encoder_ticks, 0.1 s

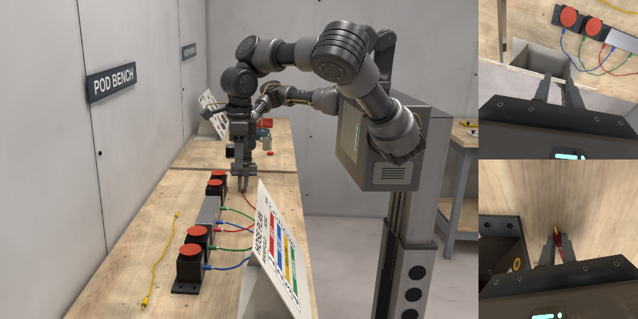R joints 92 47 -119 105 -61 -8 47, 484 -352 16, 5 1 -100, -99 -15 -5, 13. L joints 141 31 -128 100 -76 40 -32, 507 295 375, 0 0 -100, -2 -100 0, 28. Torso joints 832. Base. Camera 518 1307 733, -1 -94 -33, -100 1 0
3090,2587,695,3243,1356,1955,2580,13,3648,2399,596,3183,1182,2502,1686,28,832,0,0,2048

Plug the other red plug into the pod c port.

3095,2590,696,3250,1351,1956,2584,0,3648,2400,596,3184,1182,2502,1687,28,833,0,0,2048
